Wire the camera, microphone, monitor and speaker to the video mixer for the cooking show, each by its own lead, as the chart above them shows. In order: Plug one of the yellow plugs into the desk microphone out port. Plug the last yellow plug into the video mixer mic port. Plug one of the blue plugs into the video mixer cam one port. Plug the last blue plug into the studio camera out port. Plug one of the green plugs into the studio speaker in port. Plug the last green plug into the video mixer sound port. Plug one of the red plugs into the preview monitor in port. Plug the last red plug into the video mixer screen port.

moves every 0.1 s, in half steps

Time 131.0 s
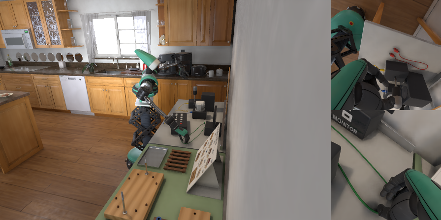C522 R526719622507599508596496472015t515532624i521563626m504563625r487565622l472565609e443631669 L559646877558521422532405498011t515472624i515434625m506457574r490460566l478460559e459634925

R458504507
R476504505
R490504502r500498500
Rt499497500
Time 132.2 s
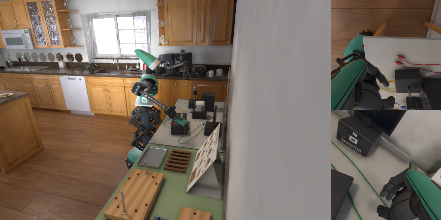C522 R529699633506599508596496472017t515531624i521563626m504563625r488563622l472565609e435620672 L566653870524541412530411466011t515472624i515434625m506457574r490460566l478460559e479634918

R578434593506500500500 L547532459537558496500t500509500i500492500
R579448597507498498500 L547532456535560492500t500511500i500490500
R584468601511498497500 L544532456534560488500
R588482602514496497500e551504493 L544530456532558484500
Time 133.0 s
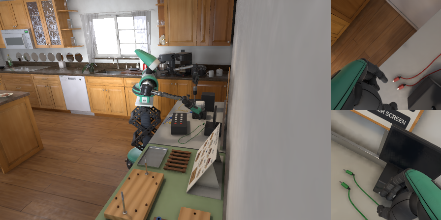C522 R564691675509596528597498476017t515531624i521563626m504563625r488563622l472565609e453623670 L583668854474577442465436432028t515483624i515424625m506457574r490460566l478460559e507631894

R585508599530492495500 L540536458519560468500
R585508599530492495500 L540536458516560466500
R579510597527492495500 L540536458510558463500
R575510590523494497500 L538538459506558464500e499516501
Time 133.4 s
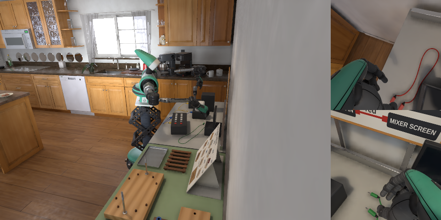C522 R581692695508588547598500482017t515531624i521563626m504563625r488563622l472565609e467644671 L591676846473588462426455449028t515483624i515424625m506457574r490460566l478460559e509633890

R561508572517496497500 L536536462502560463500
R545508554510498498500 L533534462499560463500
R523504528504500498500 L532532464495556465500
R507502510 L529530467491550469500
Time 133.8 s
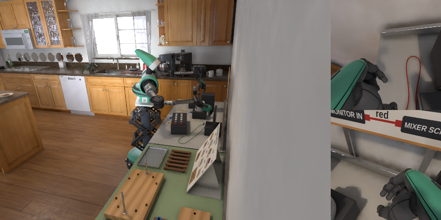C522 R589694705508584553599501483017t515531624i521563626m504563625r488563622l472565609e477654676 L598683839480594471404475485028t515483624i515424625m506457574r490460566l478460559e509638891

L525526474491542475500
L518520481491532480500
L510512490494518489500
hold
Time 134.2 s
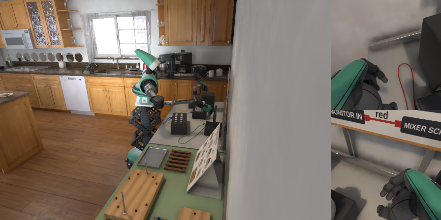C522 R589694705509584553599500483017t515531624i521563626m504563625r488563622l472565609e477654676 L602686836485594470401485505028t515483624i515424625m506457574r490460566l478460559e509643890

R500498500
hold
hold
L500500500
B502503495
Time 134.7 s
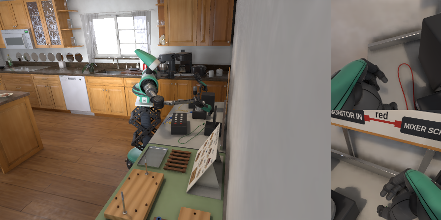C522 R589693705509584553599500483017t515531624i521563626m504563625r488563622l472565609e477654676 L602686835485594470401486505028t515483624i515424625m506457574r490460566l478460559e509643890

B506512481
B512523462
B517531448
B520533444
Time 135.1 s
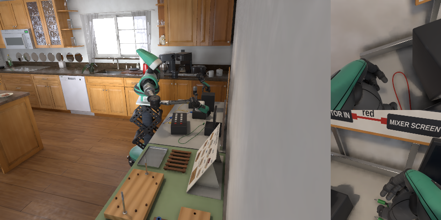C522 R583693698515584551596500472017t515531624i521563626m504563625r488563622l472565609e469654681 L610686827482594472402486516028t515483624i515424625m506457574r490460566l478460559e521643892

B518530449
B512522463
B505511481
hold
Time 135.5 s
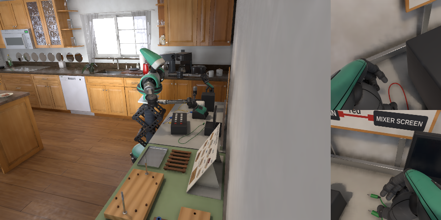C522 R578694694519585550593500464017t515531624i521563626m504563625r488563622l472565609e462654688 L616687819479594473404485525028t515483624i515424625m506457574r490460566l478460559e536643891

hold
hold
hold
L503502503
